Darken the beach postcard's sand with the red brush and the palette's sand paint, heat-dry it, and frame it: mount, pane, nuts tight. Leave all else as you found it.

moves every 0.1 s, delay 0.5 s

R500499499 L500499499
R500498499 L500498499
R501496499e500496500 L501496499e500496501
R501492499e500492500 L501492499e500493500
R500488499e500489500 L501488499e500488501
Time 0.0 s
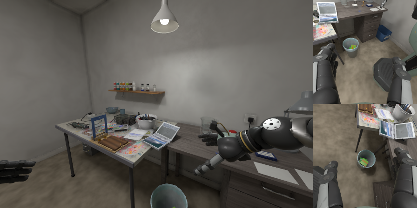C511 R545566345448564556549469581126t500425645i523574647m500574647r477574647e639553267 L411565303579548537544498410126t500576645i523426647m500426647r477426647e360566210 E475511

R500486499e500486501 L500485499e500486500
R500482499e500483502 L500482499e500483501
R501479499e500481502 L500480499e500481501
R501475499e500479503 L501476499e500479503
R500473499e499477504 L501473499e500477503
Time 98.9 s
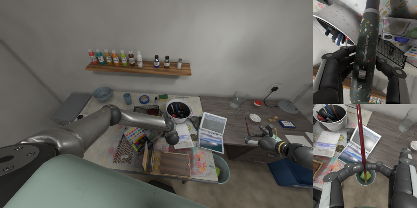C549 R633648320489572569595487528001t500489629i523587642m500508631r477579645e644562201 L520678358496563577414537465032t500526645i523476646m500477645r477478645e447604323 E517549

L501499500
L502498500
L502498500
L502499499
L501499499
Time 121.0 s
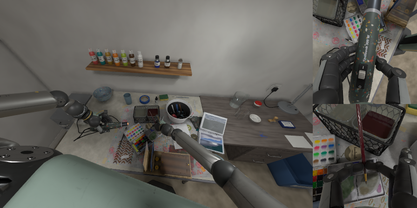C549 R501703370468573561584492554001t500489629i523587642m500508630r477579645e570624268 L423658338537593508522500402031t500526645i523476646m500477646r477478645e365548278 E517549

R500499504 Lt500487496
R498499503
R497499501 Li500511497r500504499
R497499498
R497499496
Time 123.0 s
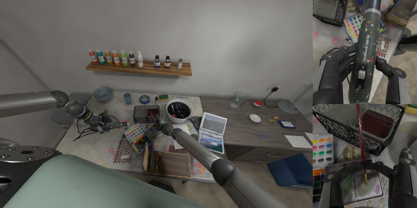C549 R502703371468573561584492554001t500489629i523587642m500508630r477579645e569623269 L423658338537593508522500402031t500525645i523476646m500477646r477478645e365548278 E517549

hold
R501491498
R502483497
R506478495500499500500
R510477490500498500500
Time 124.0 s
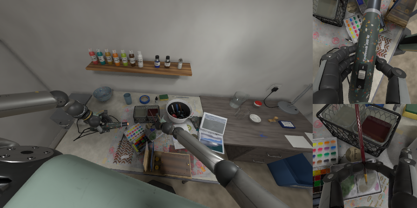C549 R503695369467573560583492555001t500489629i523587642m500508630r477579645e575624266 L423658338537593508522500402031t500525645i523476646m500477646r477478645e365548278 E517549

R531511469497490501500e530493486
R531515471497489502500e526492488
R529518472497489503500
R521516480498492502500
R513514488499495501500
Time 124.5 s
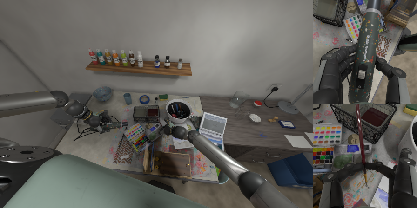C549 R518694354458574553574494567001t500489629i523587642m500508630r477579645e595623256 L422658338537593508522500402031t500525645i523476646m500477646r477478645e365548279 E517549

R506513494
R501512497
R499509499
R501507499
Lt500488497i500510498r500505498
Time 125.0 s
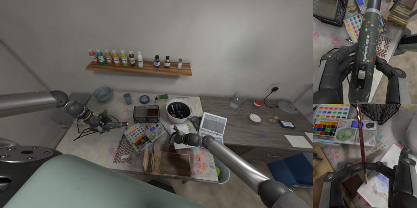C549 R531703342448574542563499578001t500489629i523587642m500508630r477579645e604621251 L422658338537593508522500402031t500525645i523476646m500477646r477478645e364548279 E517549

hold
hold
hold
hold
R503499500
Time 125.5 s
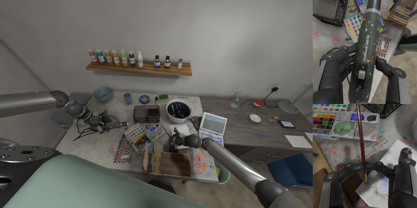C549 R531708342448574542562500578001t500489629i523587642m500508630r477579645e603622251 L422658338537593508522500402031t500525645i523476646m500477646r477479645e365548278 E517549

R507499500
R510500500
R511500500
R512499500
R513499500
R512500500 Lt500489497i500509497m500507498r500504498
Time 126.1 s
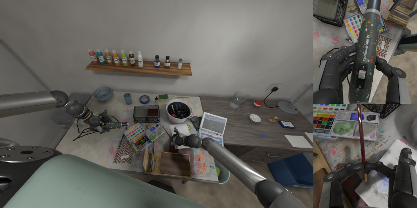C549 R532708342448574542562500578001t500489629i523587642m500508630r477579645e603621251 L422658338537593508522500402031t500526645i523476646m500477646r477479645e365548279 E517549

R512500500
R512499500
R512499500
R512499500 Lt500487496i500510497m500508498
R512499500 Lt500485496i500512497m500510498r500507498
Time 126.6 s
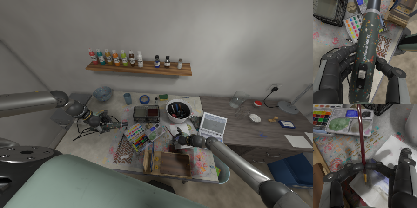C549 R538708343448574542562500578001t500489629i523587642m500508630r477579645e605620251 L422658338537593508522500402031t500526645i523476646m500477646r477479645e365548279 E517549

R512499500
R511499499
R507499495
R503500491e505497498 Lt500487497i500511498m500508498r500505499
R497500492e503498499 Lt500488497i500510498
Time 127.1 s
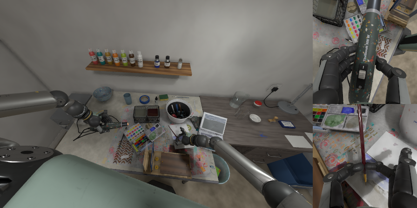C549 R545708343448574542562500578001t500489629i523587642m500508630r477579645e607619250 L422658338537593508522500402031t500526645i523476646m500477646r477479644e365548279 E517549

R493499495e499501500 Lt500489497m500507498r500504499
R489500496e496504501 Lt500490497i500509497
R489499497e495503502 Lt500491498i500508498m500506499r500503499
R489499498e494503502
R489499498 Lt500491498m500505498r500502499
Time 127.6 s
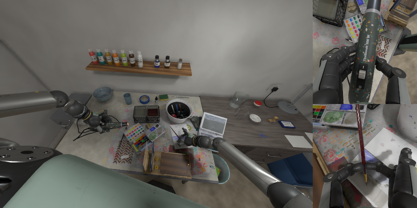C549 R547708341448574542562500578001t500489629i523587642m500508630r477579645e610618249 L422658338537593508522500402031t500526645i523476646m500477646r477479645e365548279 E517549

R489499498 Lt500492498i500507498m500505498
R490499497
R489500497
R488499498 Lt500491498r500503499
R488499498 Li500508498
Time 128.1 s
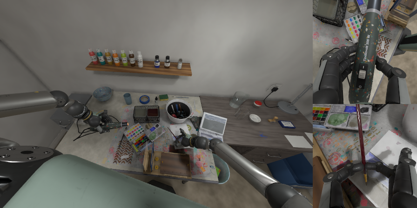C549 R542708340448574542562500578001t500489629i523587642m500508630r477579645e608619249 L422658338537593508522500402031t500526645i523476646m500477647r477479645e365548279 E517549

R490499498
R491497498
R492493498
R496484499
R500477500
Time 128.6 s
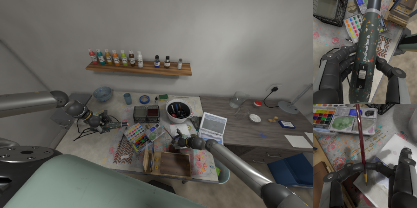C549 R535708339448574542562500578001t500489629i523587642m500508630r477579645e605621249 L422658338537593508522500402031t500526645i523476646m500477646r477479645e365548279 E517549

R502478501
R501483500
R501490500
hold
hold
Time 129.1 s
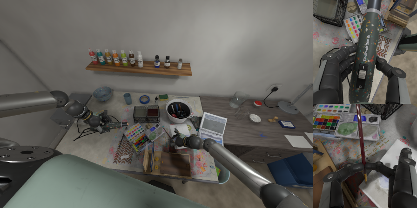C549 R531703339448574542562500578001t500489629i523587642m500508630r477579645e605621248 L422658338537593508522500402031t500526645i523476646m500477646r477479645e365548279 E517549

hold
R512492497500502500500
R525485496501504500500e518491491 L503499499501500501500
R536480494501506500500e525487485 L515500500505504502500
R543476494501507499500e527485480 L529502502510508504500
R546474494502508499500e526483478 L542506504514512507500
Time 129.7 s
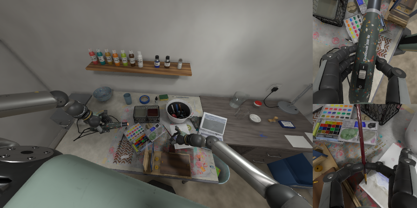C549 R532698340448574542562500578001t500489629i523587642m500508630r477579645e608620248 L422658338537593508522500402031t500526645i523476646m500477646r477479645e365548279 E517549

R545474494502508499500e525481478 L551508505517514509500
R546475493501508499500e524480478 L556507506518515510500
R546475493501508500500e522479479 L555505506518515511500
R545475493502508500500e521477478 L555503507518516511500
R545476492502508499500 L555501508517515512500
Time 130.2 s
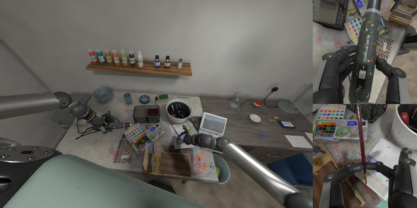C549 R546689338453574547569498572001t500489629i523587642m500508630r477579645e618614241 L428659339534593513516508402031t500526645i523476646m500477646r477479645e365550280 E517549

R546476490501508499500 L557498509516514513500e541550537
R546478489501508499500 L556497509516514514500
R546478488501508499500 L555498510516514515500
R546478487501508499500 L555501508515514515500
R546479486501508499500 L554506507514513516500
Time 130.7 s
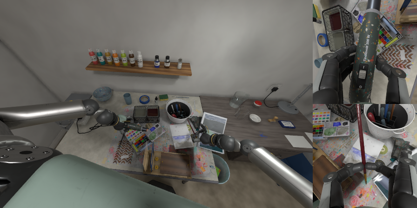C549 R573675335463573557580495560001t500489629i523587642m500508630r477579645e633600226 L459663345523590536481541411031t500526645i523476646m500477646r477479645e376579296 E517549

R546479486501507498500 L553512504514513517500
R546480485501507498500 L551519502514512518500
R545479485501508499500 L548524501513511519500
R545480485501508499500 L543524499512510517500
R543480486501507498500 L535520499510509514500
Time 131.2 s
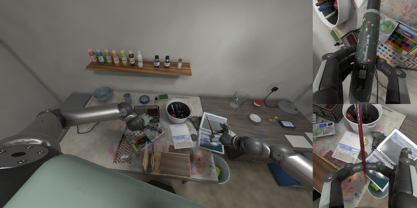C549 R596664330472573563587492548001t500489629i523587642m500508630r477579645e639588216 L486663350513583554451553431031t500526645i523476646m500477646r477479645e400597311 E517549

R535484488501506498500 L519512499506505509500
R526486491501505499500 L506505497
R512492495 L498501495500501500500
R503496498 L497500495
L499500496
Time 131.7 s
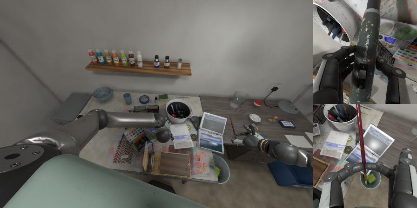C549 R624652322485572567594489533001t500489629i523587642m500508630r477579645e644567204 L514674353501569573420544459031t500526645i523476646m500477646r477479645e441606321 E517549

L500500496
L500499496
L499499495i500507499r500501500
L499499495
L499499496
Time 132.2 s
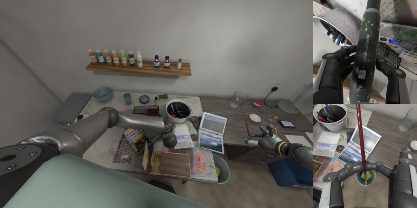C549 R634648320489572569595487528001t500489629i523587642m500508630r477579645e645562202 L518677352500566575416541464031t500526645i523476646m500477646r477479645e445607321 E517549

L499500496t500492498i500507498
L499500496i500506498m500504499
L499500495
L499499495t500493498
L499499496
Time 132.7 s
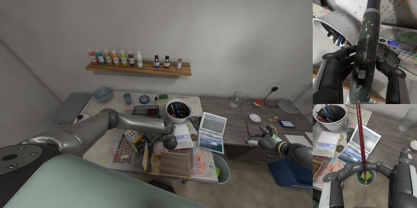C549 R634648320489572569595487528001t500489629i523587642m500508630r477579645e644562202 L518678350500566575416541464031t500526645i523476647m500477646r477479645e445608320 E517549

L499499496t500492498
L499499496
L500500496t500491497i500507498
L500500496
L499499496m500505499
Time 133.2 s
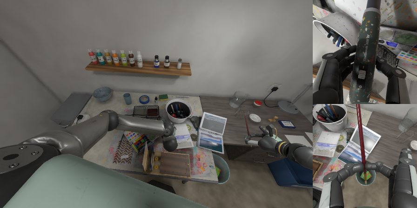C549 R634648320489572569595487528001t500489629i523587642m500508630r477579645e644562202 L518678348500566575416541464031t500526645i523476646m500477646r477479645e444610319 E517549

L500499496t500491498r500502499
L500499497t500490497i500508498m500506498r500503499
L500499498t500489497
L500499498
L501499498
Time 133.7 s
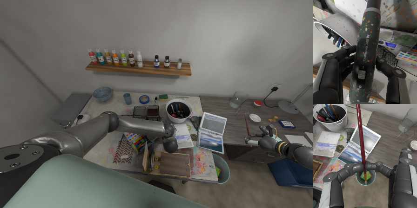C549 R634648320489572569595487528001t500489629i523587642m500508630r477579645e644562202 L519679346500566575416541464031t500526645i523476646m500477646r477479645e445611318 E517549

L501499498
L501498498
L501498498
L502499498
L502499499
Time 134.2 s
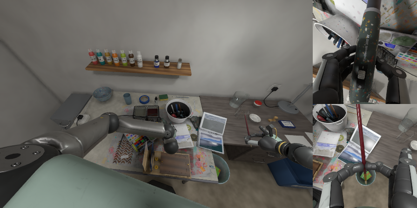C549 R634648320489572569595487528001t500489629i523587642m500508630r477579645e644562202 L519679345500566575416541464030t500526645i523476646m500478646r477479645e445611317 E517549

L502498499
L501498499
L501499499
L502499500
L502499500
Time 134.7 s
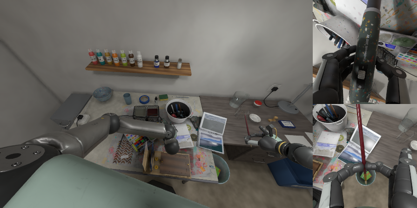C549 R634648320489572569595487528001t500489629i523587642m500508630r477579645e644562202 L521679345500566575416541464030t500526645i523476646m500478646r477479645e447612317 E517549

L502498499
L502498499
L502498499
L502499500
L502499500
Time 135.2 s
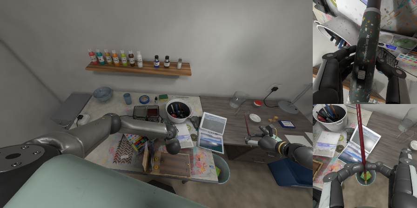C549 R634648320489572569595487528001t500489629i523587642m500508630r477579645e644562202 L522679345500566575416541464030t500526645i523476646m500478646r477479645e448612317 E517549

L502498499
L502498499
L501499499
L501499500
L502498500
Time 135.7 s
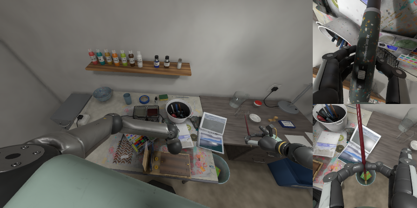C549 R634648320489572569595487528001t500489629i523587642m500508630r477579645e644562202 L524679345500566575416541464030t500526645i523476646m500478646r477479645e450612317 E517549

L502498499
L502499499
L502499499
L502498499
L502498499
